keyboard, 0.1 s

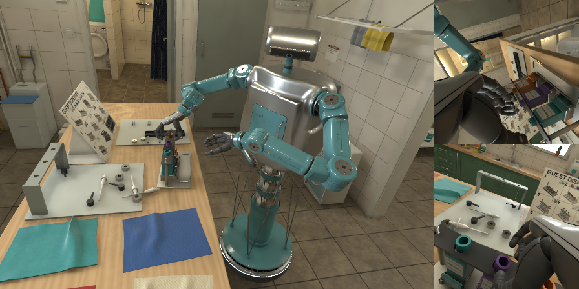R -166 592 1037, 3 92 -39, -100 0 -7, 29, tips 15 16 107, 16 77 107, 6 43 74. L 8 540 913, -88 47 -3, 5 2 -100, 59, tips 15 -10 125, 24 -84 126, 7 -84 126. Base. Camera 740, 4 49 87, 100 -8 0

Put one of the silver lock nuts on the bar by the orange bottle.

R> a2 r14 w3 q1
